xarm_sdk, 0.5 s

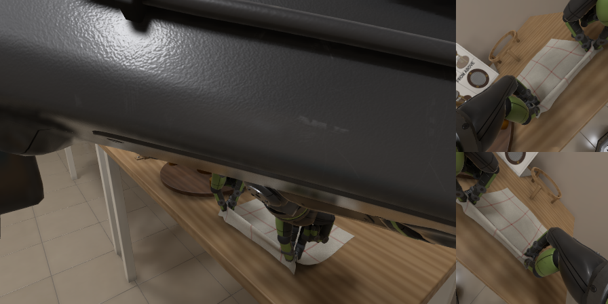R 438 -131 34, 0 0 -100, 97 25 0, 0, tips 16 33 123, 24 45 124, 7 44 124, -10 43 56, -22 42 51. L 434 59 34, -1 0 -100, -97 24 1, 0, tips 16 -34 124, 24 -46 124, 5 -44 124, -10 -43 56, -22 -42 51. Base. Camera 100 -415 395, 53 76 -38, 82 -57 -1
right.set_servo_cartesian([438.3, -130.5, 33.8, 179.9, 0.3, 104.3])
right.set_gripper_position(0)
right.move_thumb(15.9, 33.3, 123.3)
right.move_index(23.7, 44.8, 123.8)
right.move_middle(7.0, 44.2, 124.3)
right.move_ring(-9.7, 43.1, 55.8)
right.move_little(-21.8, 41.6, 50.8)
left.set_servo_cartesian([433.8, 58.8, 33.9, 179.3, -0.4, -103.8])
left.set_gripper_position(0)
left.move_thumb(16.0, -33.6, 123.9)
left.move_index(23.9, -45.8, 124.2)
left.move_middle(4.7, -44.0, 124.0)
left.move_ring(-10.1, -42.5, 56.1)
left.move_little(-21.8, -42.2, 51.2)
base.move(0.0, 0.0, 0.0)

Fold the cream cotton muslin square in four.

right.set_servo_cartesian([439.5, -133.9, 59.9, 179.9, 0.3, 104.4])
right.move_thumb(16.9, 48.0, 118.4)
right.move_index(21.1, 39.0, 121.7)
right.move_middle(5.4, 38.7, 121.1)
right.move_ring(-9.8, 43.3, 55.6)
right.move_little(-21.4, 41.4, 51.1)
left.set_servo_cartesian([434.1, 54.2, 60.9, 179.3, -0.3, -103.8])
left.move_thumb(16.4, -48.9, 118.9)
left.move_index(20.7, -39.2, 121.3)
left.move_middle(5.0, -38.9, 121.1)
left.move_ring(-10.2, -42.9, 55.6)
left.move_little(-21.3, -41.5, 51.4)
base.move(-0.1, 0.0, 0.0)
